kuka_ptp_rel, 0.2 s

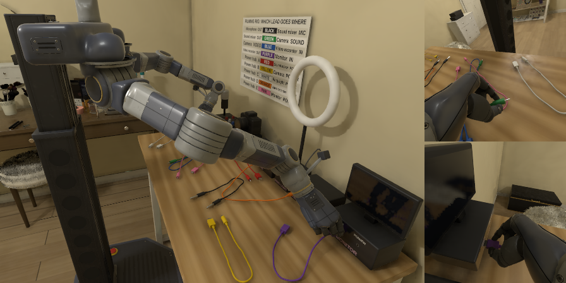R joints 52 78 -116 64 -144 60 -35, 611 -482 48, 49 -2 -87, -3 -100 0, 4, tips 13 34 123, 16 61 124, 7 45 62, -10 43 56, -22 42 51. L joints 44 81 -113 62 120 -97 -109, 397 292 68, -26 22 -94, 64 77 0, 0, tips 16 -36 124, 16 -58 125, 6 -45 62, -10 -42 56, -22 -42 51. Torso joints 580. Base. Camera 132 -900 567, 27 87 -43, 96 -29 0

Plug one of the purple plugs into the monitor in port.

R: PTP_REL {A1 -0.53, A2 -0.07, A3 0.16, A4 -0.81, A5 0.29, A6 -0.18, A7 -0.33}
R: GRIP(0.0)
L: PTP_REL {A1 -0.03, A2 -0.01, A3 0.00, A4 -0.07, A5 0.00, A6 -0.02, A7 -0.03}
L: GRIP(0.0)
